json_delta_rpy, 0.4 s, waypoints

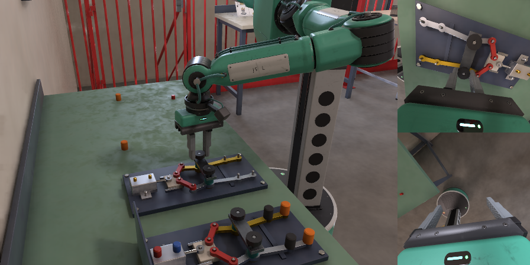R 456 -321 1144, -1 0 -100, -9 -100 0, 110. L 426 613 925, 0 0 -100, 93 36 0, 28. Base. Camera 471 1393 1397, -5 -88 -47, -100 6 0

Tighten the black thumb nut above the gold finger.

{"right": {"position": {"x": -0.1, "y": 0.0, "z": 0.0}, "rotation": {"roll": 0.1, "pitch": 0.0, "yaw": 0.0}}, "left": {"position": {"x": -0.4, "y": 1.4, "z": 0.9}, "rotation": {"roll": -0.1, "pitch": 0.0, "yaw": -55.0}, "grip": 0.00}}
